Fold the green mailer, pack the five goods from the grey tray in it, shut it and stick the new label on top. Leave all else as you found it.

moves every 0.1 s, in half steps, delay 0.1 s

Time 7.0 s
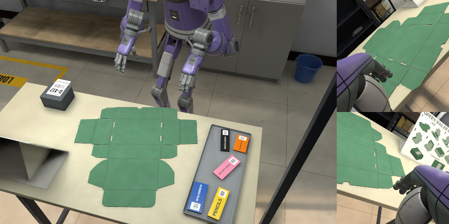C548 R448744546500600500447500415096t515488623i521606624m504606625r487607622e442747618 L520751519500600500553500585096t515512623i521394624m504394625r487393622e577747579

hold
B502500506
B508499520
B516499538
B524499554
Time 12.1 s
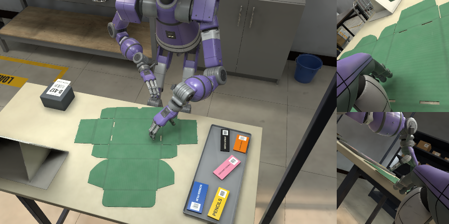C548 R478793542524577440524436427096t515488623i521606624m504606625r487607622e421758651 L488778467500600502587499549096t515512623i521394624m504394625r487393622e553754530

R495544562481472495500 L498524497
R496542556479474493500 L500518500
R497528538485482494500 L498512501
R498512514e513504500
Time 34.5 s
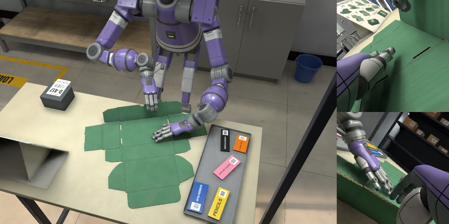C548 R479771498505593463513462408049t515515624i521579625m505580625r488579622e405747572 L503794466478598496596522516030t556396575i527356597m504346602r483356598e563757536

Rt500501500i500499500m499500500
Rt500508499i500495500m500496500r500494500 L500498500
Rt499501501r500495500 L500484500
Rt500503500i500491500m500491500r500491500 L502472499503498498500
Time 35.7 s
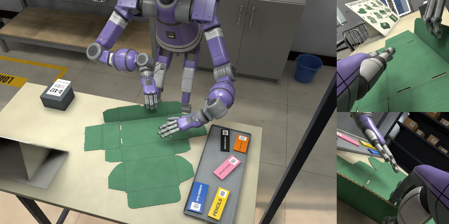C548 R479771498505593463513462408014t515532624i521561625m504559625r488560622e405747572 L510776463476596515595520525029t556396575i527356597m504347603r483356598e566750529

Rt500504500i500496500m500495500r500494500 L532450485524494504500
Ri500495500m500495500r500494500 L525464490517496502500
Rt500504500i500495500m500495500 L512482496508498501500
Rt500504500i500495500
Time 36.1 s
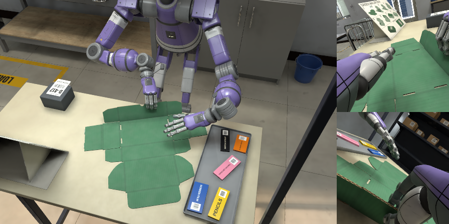C548 R479771498505593463513462408004t515536624i521556625m504553625r488553622e405747572 L516768461472592527593519531029t556396575i527356597m504347603r483356598e566743523

Rt500499500i500495500
Rt501512496i500494498m500497498r500497498
Rt502524489i499489494m500494496r500495498 Lt504502501i500501501
Rt504533484i499485491m501491495r501495498 Lt524521509i498504504m500502502
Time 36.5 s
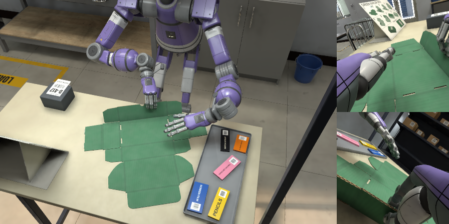C548 R479771498505593463513462408000t515538624i521551625m504551625r487551622e405747572 L516767461472592528593519532030t556397575i527357597m504347603r483356598e566742523

Rr501495498 Lt529553525i496508507m500508504r501503502
Rr501494497 Lt508585537i495511508m500518505r503509505
Ri503485493m500491495r501495498 Lt465601531i496510506m500518503r504509504
Lt436588510m500509500r503509503
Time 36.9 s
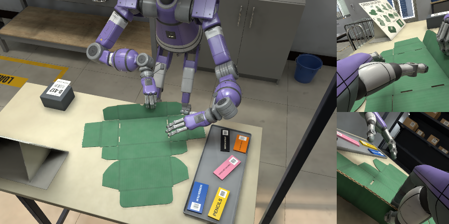C548 R479772498505593463513462408000t515539624i517551624m505551625r487549621e405747572 L516767461472592527593519531096t572480614i522368606m504365609r486364603e566742523

Rr501497499 Lt447552496m500505499r502505502
Lt471526490
R500500500500500500500 Lt489511492m500502500
hold
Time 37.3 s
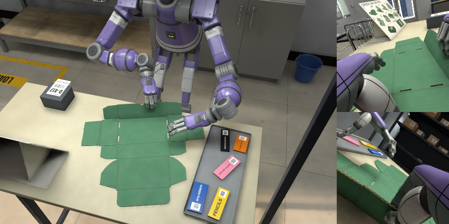C548 R479771498505593463513462408000t515539624i517551624m505551624r488549621e405747572 L516767461472592527593519532096t519533611i521371607m504370608r488369604e566742523

Lt496502497
R497500502t503530485i503483492 L502498499506498501500t499500499
R494496505 L502492496516490505500
R489492506500500497500 L501486494525486509500
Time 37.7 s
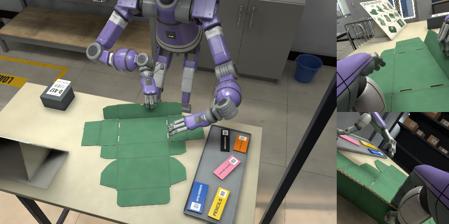C548 R478771499505593463513462408000t515539624i518551624m505551624r488549621e405747572 L516767461472591530593518533096t515536607i521371607m504370608r488369605e566742523

R486492505502500496500 L502484493530484510500
R488492507502500496500 L504484495531482511500
R489492506502500496500 L502486496530482510500
R488492507501500494500 L503488498530482510500
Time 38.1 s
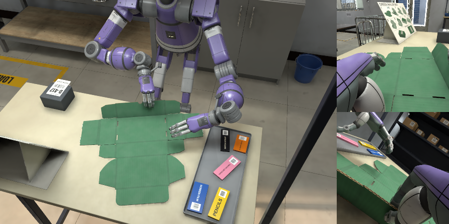C548 R476770500507593463513463408000t515539624i518551624m505551624r488550621e403746574 L516763461460581544586516548096t515536606i521371607m504370608r488369605e564740521

R486492505501500494500 L502486496530484510500
R488492507e482486509 L502488496529484511500
R486492505502500496500 L500490497530484510500
R488492507501500494500 L502492499530482510500
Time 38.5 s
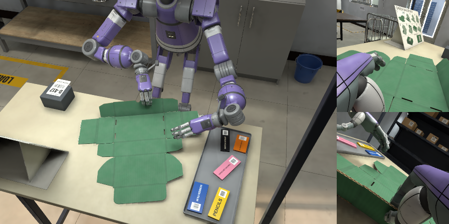C548 R474768501510593464512463408000t515539624i518551624m505551624r488550621e400744576 L516760460450567554579511560096t515536606i521371607m504370608r488369605e564739520

R488492507501500494500 L502492499530482510500
R488492507501500494500 L502492499530484510500
R486492505501500494500 L502492499529484511500
R486492505501500494500 L502492499529484511500
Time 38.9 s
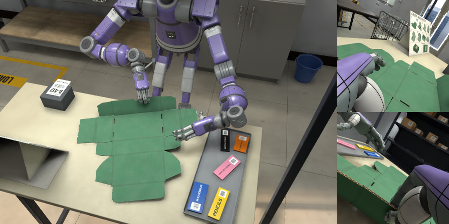C548 R471767503513593464511463408000t515539624i518551624m505551624r488550621e396742579 L516758460439551561571501571096t515536606i521371607m504370608r488369605e564739520

R486492505501500494500 L502494499530484510500
R488492504502498496500 L502494499530484510500
R488492504501498494500 L502494499530484510500
R488490504501500494500 L502494499530484510500
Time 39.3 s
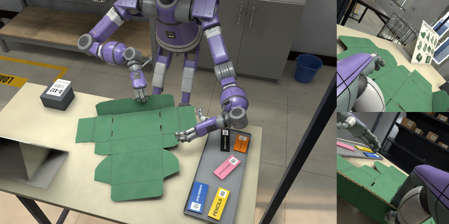C548 R468765504517592465511463408000t515539624i518551624m505551624r488549621e393740582 L516756460427531561561488578096t515536606i521371607m504370608r488369605e564742523

R488492507502500493500 L502494499530484510500
R486492505501500494500 L502494499530484510500
R486492505501500494500 L502494499530484510500
R488492504501500494500 L502492499530484512500
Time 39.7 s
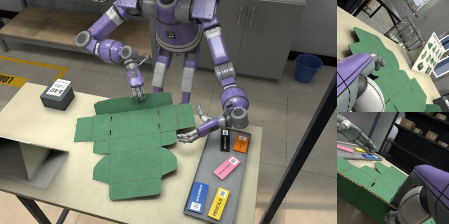C548 R466763505520592466509463407000t515539624i518551624m505551624r488549621e391738584 L516754460420515558554476581096t515536606i521371607m504370608r488369605e565745525

R488492504501500494500 L502490499529484511500
R486492505502500493500 L502492499530484510500
R485492504 L502492499530484510500
R485492504501500494500 L500494500531484511500
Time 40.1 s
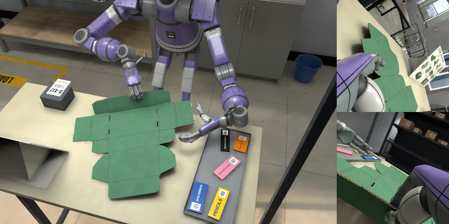C548 R464761506524591467508464407000t515539624i518551624m505551624r488550621e388736587 L516751459413497549547463580096t515536606i521371607m504370608r488369605e566749529

R486492505501500494500 L501492502531484511500
R486492505502500493500 L501492502530484510500
R486492505502500493500 L502490499530484510500
R487492503501500494500 L500492500530484510500
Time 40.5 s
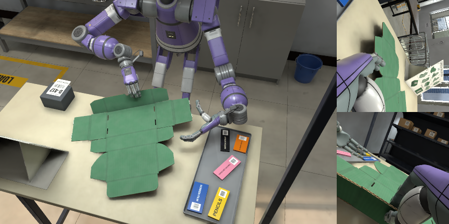C548 R461759507527591467507464407000t515539624i518551624m505551624r488550621e385733591 L516749459409479535540447575096t515536606i521371607m504370608r488369605e567755535

R488492504501500494500 L501492502529484511500
R486492505501500494500 L501492502531484511500
R486492505502500493500 L498492501531484511500
R490494503501500494500 L498492501525486509500
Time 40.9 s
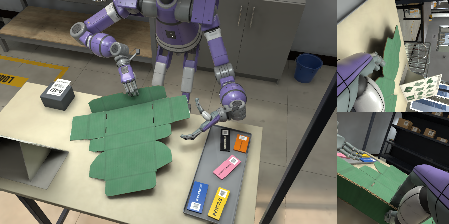C548 R458758508530590468507464407000t515539624i518551624m505551624r488550621e384731593 L516747458407468520537436567096t515536606i521371607m504370608r488369605e567758539

hold
hold
R500500500502500499500
hold
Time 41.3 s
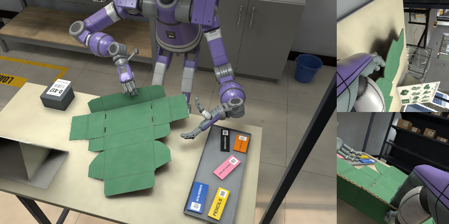C548 R458757508531589468506464407000t515539624i518551624m505551624r488550621e383730595 L516746458408464513536431564096t515536606i521371607m504370608r488369605e568760542

hold
L492524493515500503500
L485548487529502508500
Rt502531484i501484492m500491495r500498499 L478558484527504509500
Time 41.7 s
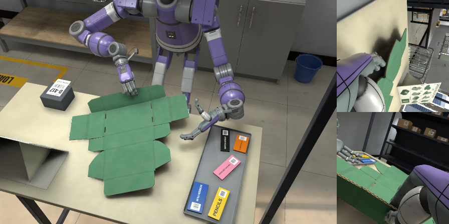C548 R457757508532589468506465407000t515539624i518551624m505551624r488550621e383730595 L515749457408462511537428559096t515536606i521371607m504370608r488369605e567760542

L472552486519504505500
Ri500485493 L463540491512506503500
Ri498490495 L455528494506508501500
Ri497492496 L442516494503508500500
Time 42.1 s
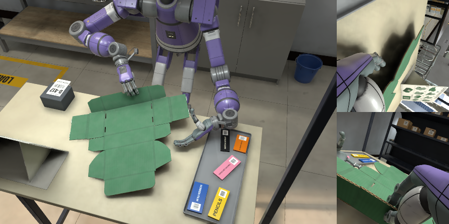C548 R458757508532589468506465407000t516539624i524551624m506551624r487550621e383730595 L507759455411456510543423547096t515536606i521371607m504370608r488369605e560759537

L437506493500506500500
Ri498487495m499490495 L431502495500508500500
L431500493498508501500
Rt502530485i499486493m500490495r501496498 L427500494498508501500
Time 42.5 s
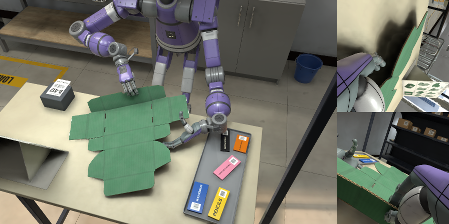C548 R458757508532589468506465407000t515540623i521552625m504551625r487551621e383730595 L495760454411456515546423544096t515536606i521371607m504370608r488369605e555758534

Ri499485493m502493497 L432500494500506500500
L455500497
hold
Ri502482491m500490495r500497499
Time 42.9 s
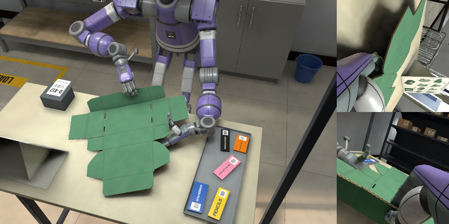C548 R457757508532589468506465407000t514540623i517552625m505551625r488550621e383730595 L484760453412455518548423543096t515536606i521371607m504370608r488369605e547755530

hold
hold
R507510499502500506500i500485493m502494497
R513520497504498512500
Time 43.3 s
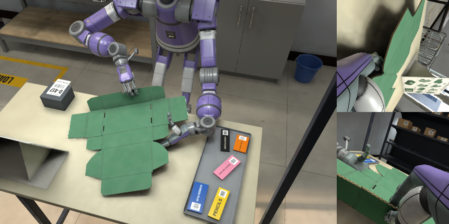C548 R457758508531590468506465407000t515539623i520551625m502551625r487550621e383730595 L484760453412456518548423543096t515536606i521371607m504370608r488369605e547755530

R518526497505498516500
R518526497506498518500i500484492m501491496e517510464
R516528495506500518500e518510461 L502500503496502501500
R515528493506500518500i499486493m500491495e520512464 L504500505493502501500
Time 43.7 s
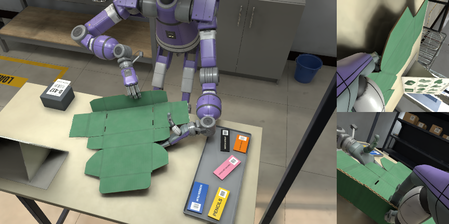C548 R461763508521594472511470405000t517539624i524552625m504551625r487549621e386733589 L484760453412456518547423543096t515536606i521370606m504370608r488369605e547755530

R514528495508498517500t500531484i495493497 L503498508493502501500
R514526495508498517500 L503496508492502499500
R512526493511498517500i496488495m502494497 L502498509492502499500i501501501
R510520490515500513500t500529485i498484493 L502496509492502499500
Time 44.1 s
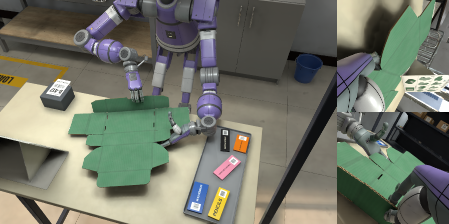C548 R463769507510597478515476404000t516541623i522554625m502551625r487550621e390735582 L485760454412457521548426547096t515536606i521370606m504370608r488369605e548755531

R505510484523500510500i498483492m502492496 L502496509492502499500
R502504480531500507500i498484493m501490494 L502496509492502499500i500501501
R503502478535500503500i496488495 L501496507492502499500
R503504475537500502500 L501496507492502499500i499501501
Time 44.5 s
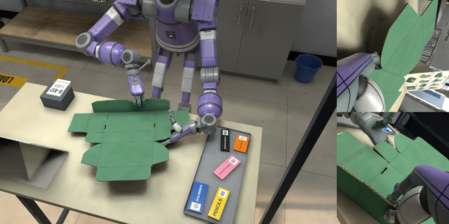C548 R463771504503600495516494401000t517540623i525553625m505551625r487549621e394734573 L485759456412459525548428551096t515536606i522370607m504370608r488369605e548756532

R503506478537500502500 L501496507493502498500
R502506480535500503500i497486494 L502496509492502499500i499502502
R502506486522500503500 L502494516486504498500
R501506494508500501500 L503494523480506498500
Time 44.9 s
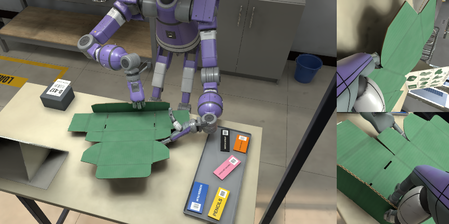C548 R464771500502598519516518403000t517540623i523553625m505551625r487549621e400730563 L486758458412462529548431555096t515536606i521370607m504370608r488369605e549757533

L501492527476506498500
R501504502 L499496528475506497500
L499500528475506497500i500502500
L499500528475506497500
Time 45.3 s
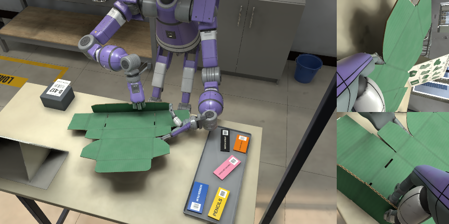C548 R464771500501598520516520403000t517540623i523553625m505551625r487549621e401729561 L486757464413470539549440564096t515536606i521370608m504370608r488369605e551759535

L499502528476506498500
L498502527476506498500
Rt499529485i497485493r501497499 L498504520484506499500
hold
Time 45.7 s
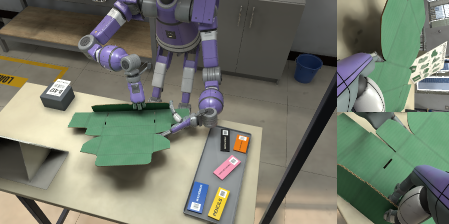C548 R464771500501598521516520403000t517540623i523553625m505551625r487550621e401729561 L486758469414480546550452572096t515536606i521370606m504370608r488369605e552761539

hold
Ri495487494 Li499502502
R500500500497500500500
R499500508484500499500
R499498518470500498500i497484492m500490494r501496498e471508538
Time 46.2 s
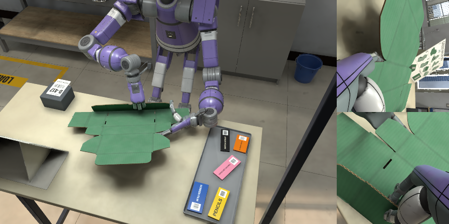C548 R464771501501598520516520403000t517540623i523553625m505551625r487550622e401729561 L486758470414480547551452572096t515536606i521370607m504370608r488369605e552762539

R498498527463500498500
R499500528463500498500i496485493
R502500529463500498500i493488495m500491495
R502502529466500499500 Li500501501
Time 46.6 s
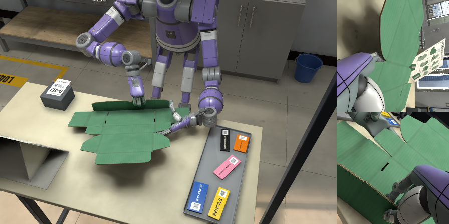C548 R464770504502600497516497401000t518540624i527552625m505550624r488549621e395732570 L486758470414480547551452572096t515536606i521371607m504370608r488369605e552762539

R502504532472500499500i495485493
R500506533479500499500t499522490i497488495m501493497r500497499
R501506524492502499500t500508497i501495498m501498499r500499500
R505506516500506500500t501499500i504500500m501500500r500501500
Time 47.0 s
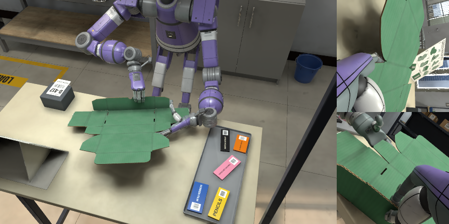C548 R464771510503597477516477404000t515540623i519553625m503551625r488550622e392736580 L486758470414480548551452571096t515536606i521371608m504370608r488369605e552762539

R507506509507508499500t501499500i502501500m500501500
R509506505511510501500t500501500i501501500 Li501500500
R510506503513510500500t500501499i501501500r500501500
R511506504513510500500t501500499i501503500m500503499r500503500 Li500499500
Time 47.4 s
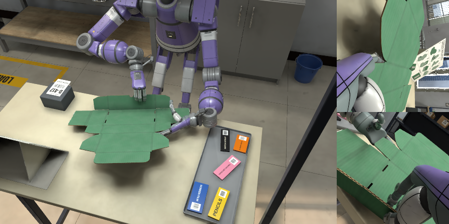C548 R465772512501598480511480403002t516536624i523554625m503552625r488550622e393738579 L486758470414480548551452571096t515536606i521371608m504370608r488369605e552762539

R508504504513510500500t500493499i501510500m500513500r500511500
R508504501511510501500t500497500i499504500m501508500r500508500
R506506495510506500500t500492500i498507500m501509500r500511500e513498477 Li500500499
R504508489510504500500t500495501m501503500
